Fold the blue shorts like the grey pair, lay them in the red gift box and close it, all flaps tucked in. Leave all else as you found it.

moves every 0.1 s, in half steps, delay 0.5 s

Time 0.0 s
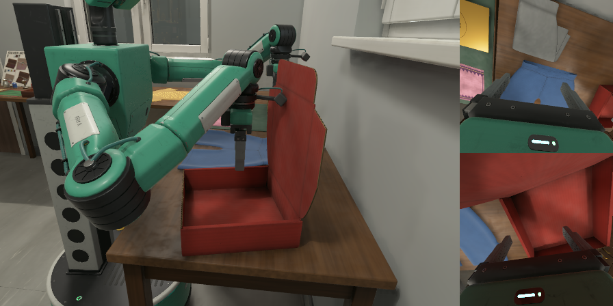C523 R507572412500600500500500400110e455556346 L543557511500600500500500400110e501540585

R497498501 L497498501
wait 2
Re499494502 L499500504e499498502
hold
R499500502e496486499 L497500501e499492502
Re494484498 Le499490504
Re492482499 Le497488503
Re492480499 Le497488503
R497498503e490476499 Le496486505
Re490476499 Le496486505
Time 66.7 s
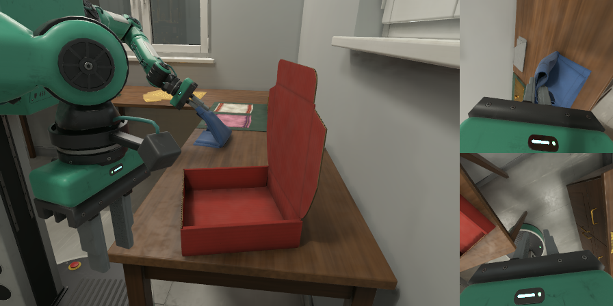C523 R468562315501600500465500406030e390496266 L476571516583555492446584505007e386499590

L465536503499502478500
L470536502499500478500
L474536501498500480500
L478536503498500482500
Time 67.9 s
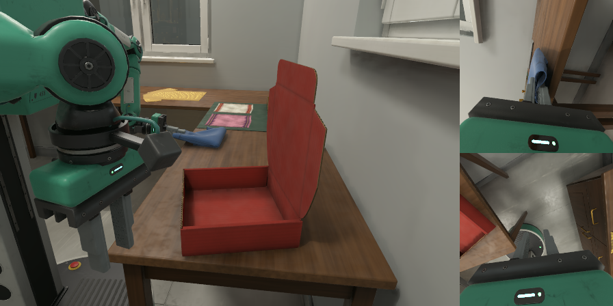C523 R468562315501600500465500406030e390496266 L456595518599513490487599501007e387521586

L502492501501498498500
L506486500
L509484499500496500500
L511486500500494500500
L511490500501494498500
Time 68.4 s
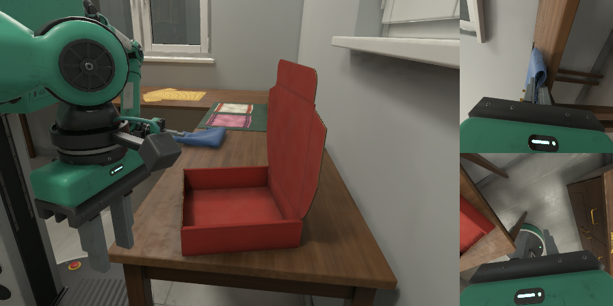C523 R468562315501600500465500406030e390495266 L456597518599511490489599501007e388523586

L513494500501494498500
L513498500
L511504500500496500500
L509510499500494500500
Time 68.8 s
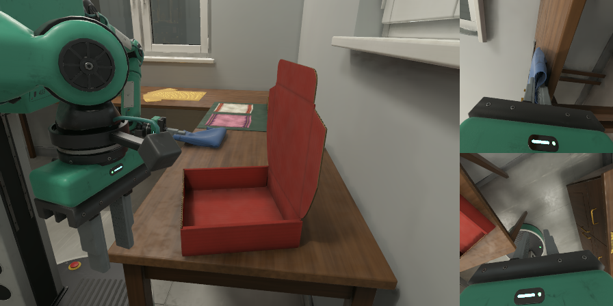C523 R468562315501600500465500406030e390495266 L458594518599511492489599501007e388523586

L507510498
L504506501500498500500
hold
hold
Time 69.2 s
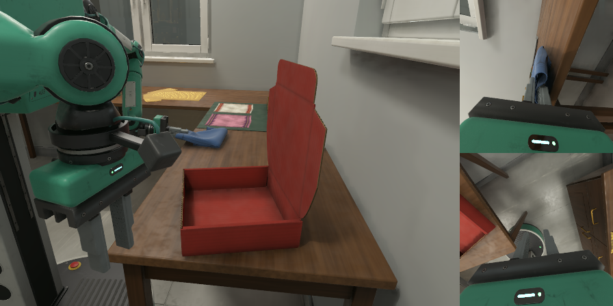C523 R468562315501600500465500406030e390495266 L461593518599510496490599501007e389525585

L498498499
L498496499500500500515
L498492499
L500486500500500500535
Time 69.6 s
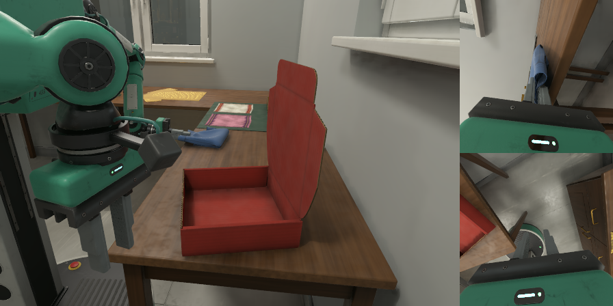C523 R468562315501600500465500406030e390495266 L462595517599510498490599501007e389527584

L499482502
L499482502500500500521
L502478501
L500484500500500500510
L487488502
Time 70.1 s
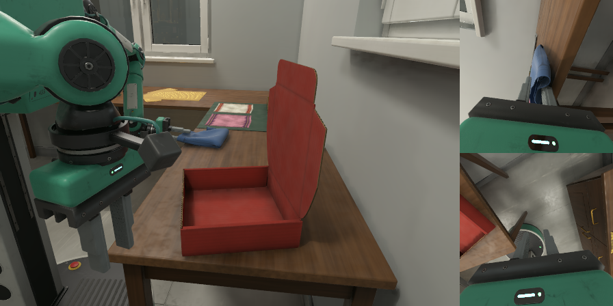C523 R468562315501600500465500406030e390495266 L462594517599510499490599501041e389526585

L469494504
L454498505
L447500505
L452496504
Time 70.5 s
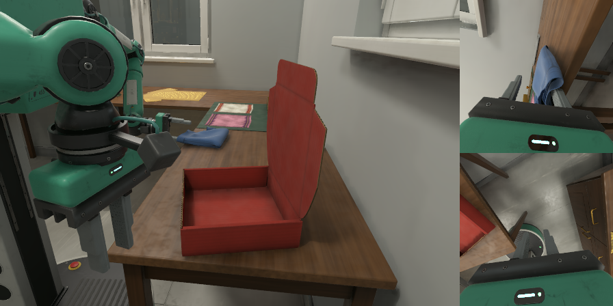C523 R468562315501600500465500406030e390495266 L463590517599510499490599501070e389523586

L463492504
L480494502
hold
L497498501
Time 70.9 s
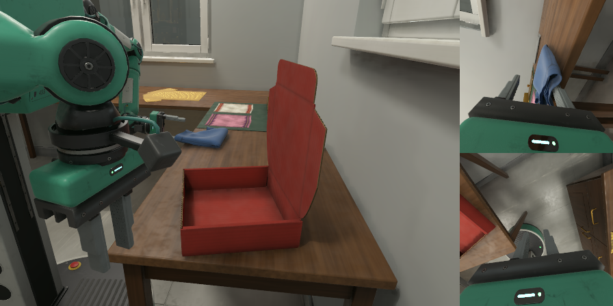C523 R468562315501600500465500406030e390495266 L453589518599510499490599501070e386521586

hold
hold
hold
L499490502498502506500
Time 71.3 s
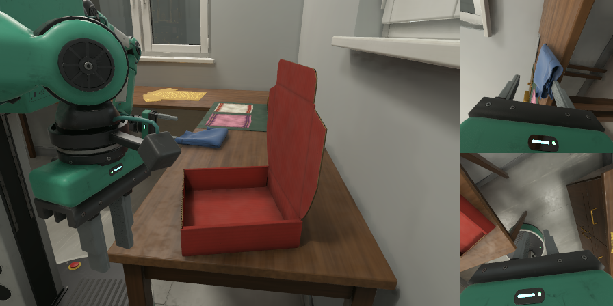C523 R468562315501600500465500406030e390495266 L449588519599510499490599501070e385520587

L499480502498504512503
L499474504498506516500
L501474504498508518495
L502474505497508520500
L503476503498508523500
L505480504500506523500
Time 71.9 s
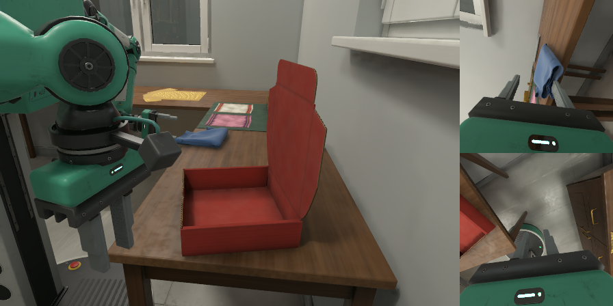C523 R468562316501600500465500406030e390495266 L449587519599513498487599500071e385515588

L509484505503502527500
L513484505505502527500
L520486505505502529503
L523490506505502529500
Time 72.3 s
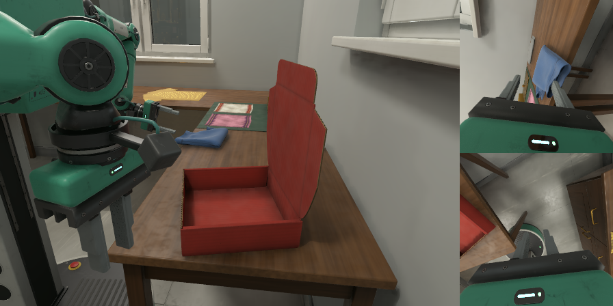C523 R468562315501600500465500406030e390495266 L450581520596528492472596499068e383500590

L516492503502502518497
hold
hold
hold
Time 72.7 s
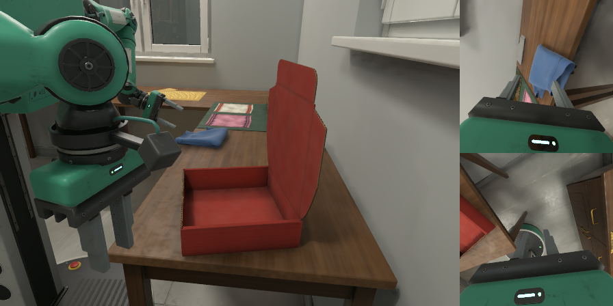C523 R468562315501600500465500406030e390495266 L453578521588547491453588503068e382488590

hold
hold
L510500501502500507500
L523498502504500514503
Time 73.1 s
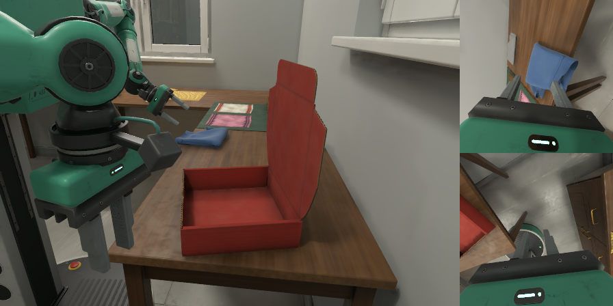C523 R468562315501600500465500406030e390495266 L456577521582556491444583504066e381485590

L531496502504500518500
L534498501503502522495
L535500502504502525500
L537500503505502527500
L538502501505500529500
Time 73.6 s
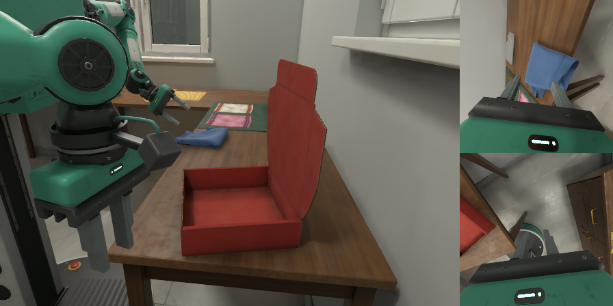C523 R468562315501600500465500406030e390495266 L458577522579561492440579506069e381485590

L538504501504500531500
L536506500505502534500
L536508500505502534500
L534512499504502536503
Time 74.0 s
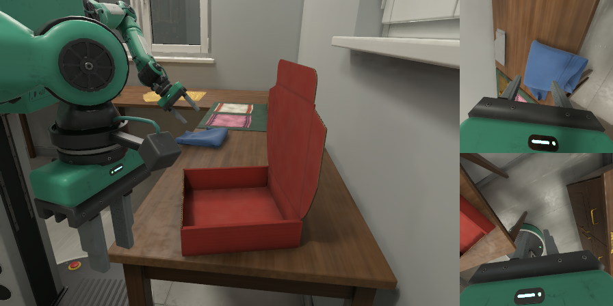C523 R468562315501600500465500406030e390495266 L467577522566575493426567509064e383489590

L534514499504502536500
L532514499504500536497
L530516500505500534494
L527518501504502531500
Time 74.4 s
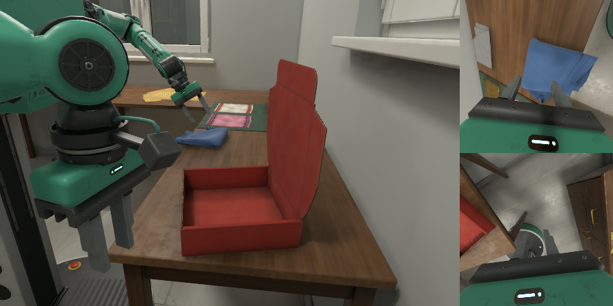C523 R468562316501600500465500406030e390495266 L475578522546589496412546512064e390502590

L523518502504502531500
L521518501504500531500
L519518500505500529500
L515518499504500525500
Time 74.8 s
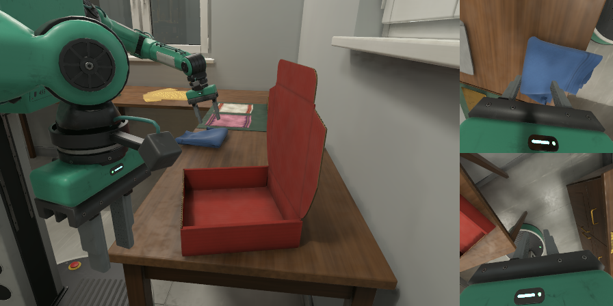C523 R468562316501600500465500406030e390495266 L483582522520598498403521514061e403518585

L513518498503500522500
L511514500503502520500
L508512501503502516500
L504506501502500507500
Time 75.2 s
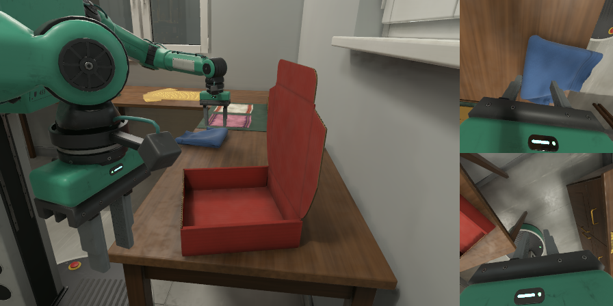C523 R468562315501600500465500406030e390495266 L488586522497600501401497515061e416528578

L499502502
hold
L497498501500500500500
L500500500
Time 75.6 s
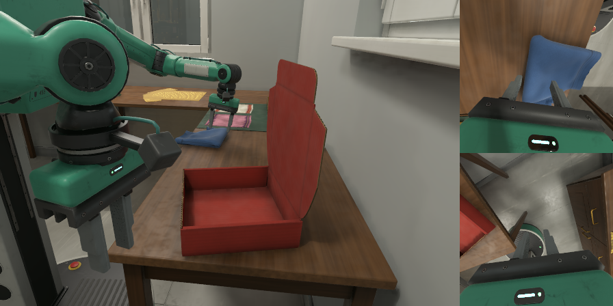C523 R468562315501600500465500406030e390495266 L491590522481598503403481516061e424532572

L500506500
L499510502
L497516501
L497518501e504502499
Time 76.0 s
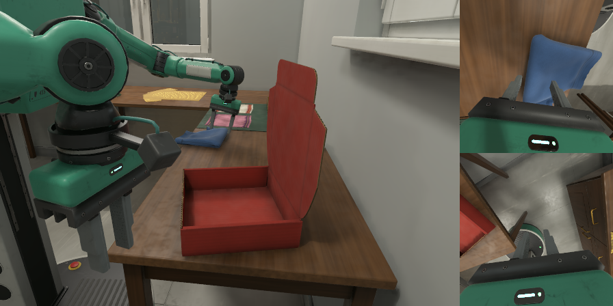C523 R468562315501600500465500406030e389495266 L491590522480598503403480515061e424533572

L498520499
L498518499
L498516499
L499512502502500501500
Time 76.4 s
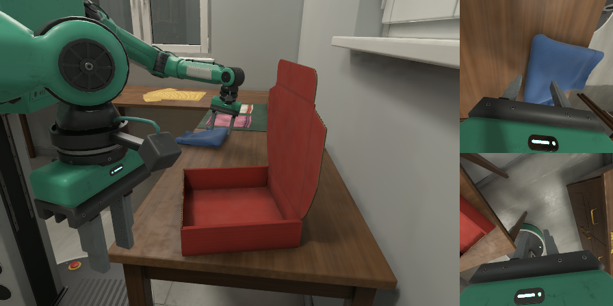C523 R468562315501600500465500406030e390495266 L492593522480598503403480515061e424534571

L499506502
hold
hold
hold
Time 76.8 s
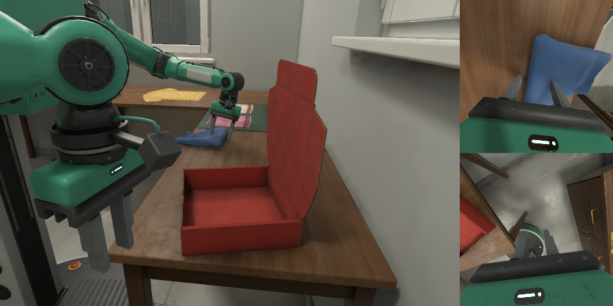C523 R468562315501600500465500406030e389496266 L492597522480598503403480515061e425534571

L496502501
L496504501
L497506501
L497506501
L497504501
L497506501
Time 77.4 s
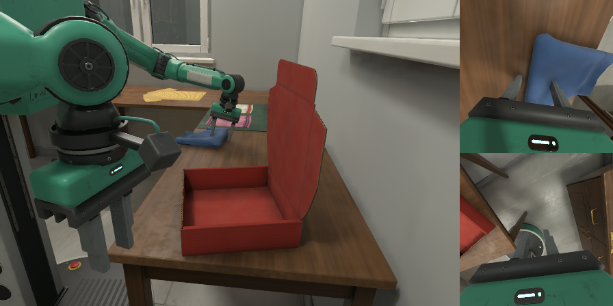C523 R468562315501600500465500406030e389496266 L492598522480598504403479515061e425535571

hold
L496504501499500502495
hold
L494504500501500504496
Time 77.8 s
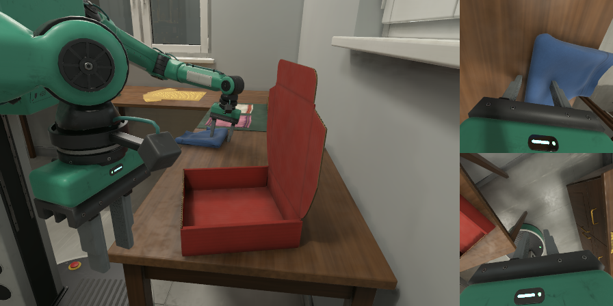C523 R468562315501600500465500406030e389496266 L491599522480598504403480515061e425535571

L491504501
L491504501501500504496
L489504502502500507500
L489502502501500509495
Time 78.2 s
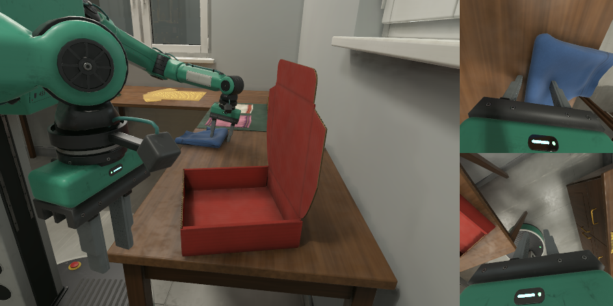C523 R468562315501600500465500406030e390496266 L491599522480598503403480515055e424535571

L489504502
L491504501500500506494
L489504502501500509500
L489502502501500509495
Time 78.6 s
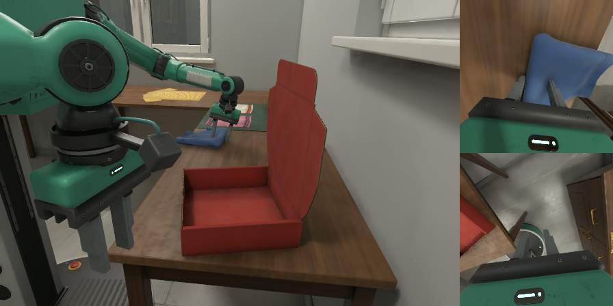C523 R468562315501600500465500406030e389496266 L491599522478598504404478515049e425535570

L489502502503500510500
L491502501503500510495
L489504502500500511500
L490502503500500511496
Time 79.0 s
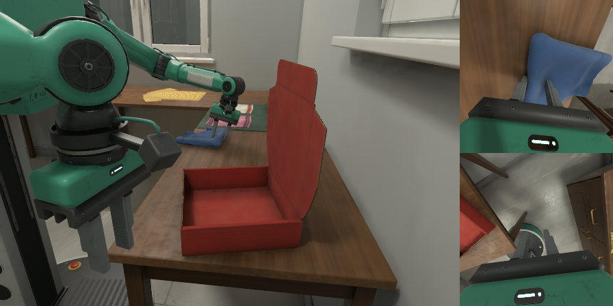C523 R468562315501600500465500406030e389496266 L490599522474596504405474515039e426536570

L489502502502500513500
L491502501504500514494
L489502502503500516500
L491500501502500518496
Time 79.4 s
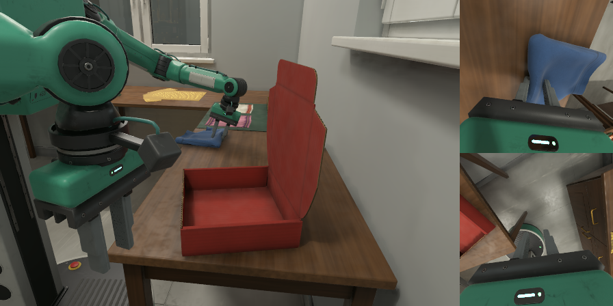C523 R468562315501600500465500406030e389496266 L488599522468595506406468514030e427536569

L491502501502500520500
L491502501502500518491
L490502503502500511491
L494500504501500504495
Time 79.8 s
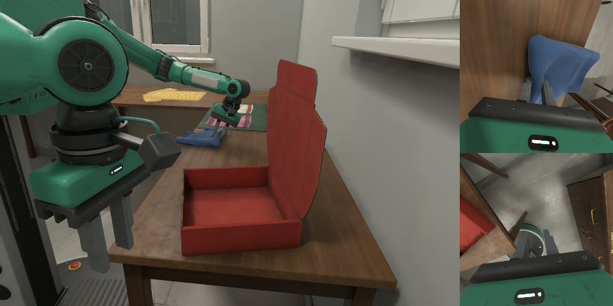C523 R468562315501600500465500406030e389496266 L487599523460591507410459514021e430537566

L495500502500500500495
L495500502500500500495
L495504502
hold
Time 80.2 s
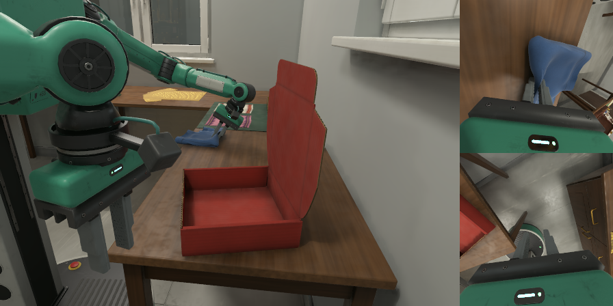C523 R468562315501600500465500406030e389496266 L486599523448585508416448513010e434538563

hold
L499490502500500494500e501486509
L501478503500500489500e499468521
L502466501497500484500e495458526
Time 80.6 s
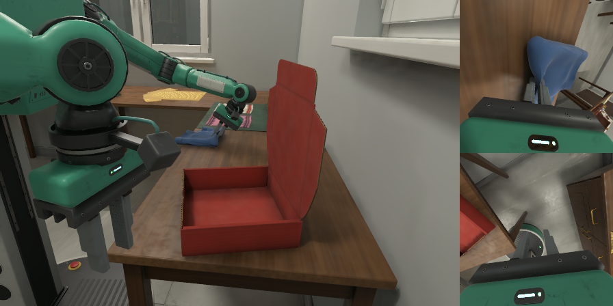C523 R468562315501600500465500406030e389496266 L485599523447584508417447513007e434538563

L503460499496500482500e491456526
L503456499497500480500
L504456501497500480500
L504458501497500480500
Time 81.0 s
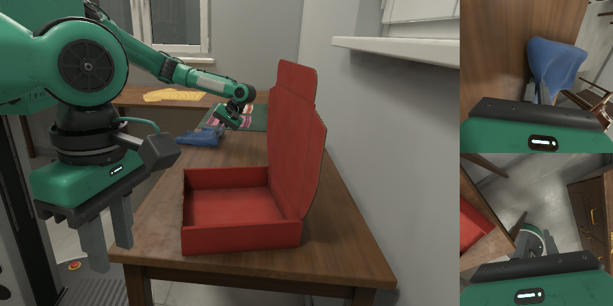C523 R468562315501600500465500406030e389496266 L485598523449586508415449513007e433535566

L504460501497500480500
L500464500496500482500
L500468500496500482500
L498474499497500484500
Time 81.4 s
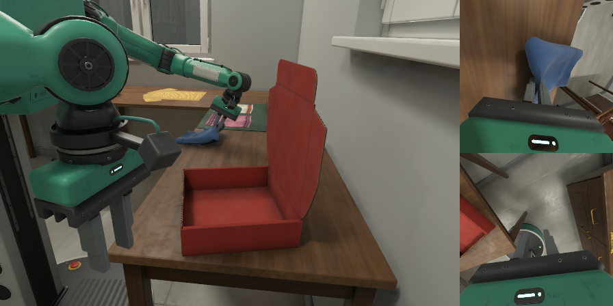C523 R468562315501600500465500406030e389496266 L486589523462592507409461514007e430527572

L498478499498500489500
L499488502498500493500
hold
hold
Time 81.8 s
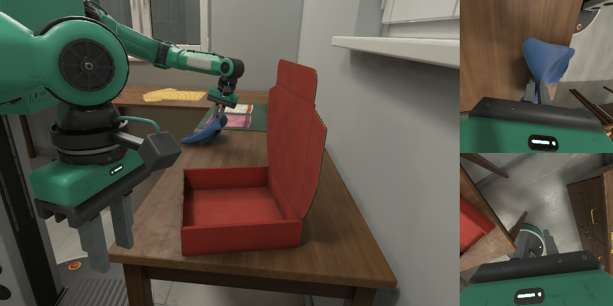C523 R468562315501600500465500406030e389496266 L487581523476597504404475515007e424523576

L498498499
hold
hold
hold
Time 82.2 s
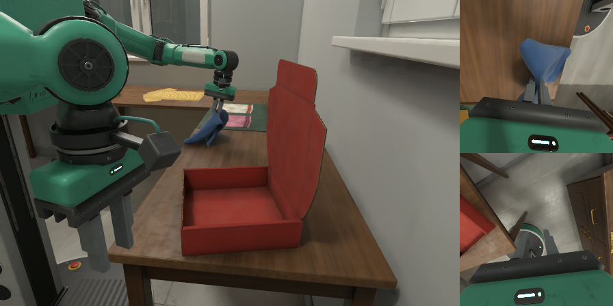C523 R468562315501600500465500406030e389496266 L487578523483599503403483515007e422521578

L500482500499502496500
L500464500499506491500
L498454499498508489500
L499450497498510489500
L501450496496512486500
L502452494496512486500
